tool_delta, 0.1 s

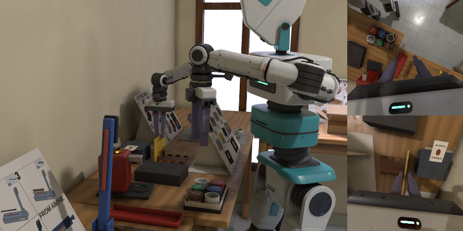R -61 539 1857, 0 100 0, -96 0 26, 18. L 83 368 1229, 0 100 0, 30 0 -95, 58. Base. Camera 1457, 0 23 97, 100 -1 0

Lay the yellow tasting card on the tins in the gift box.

R500500500500500500482 B500500500
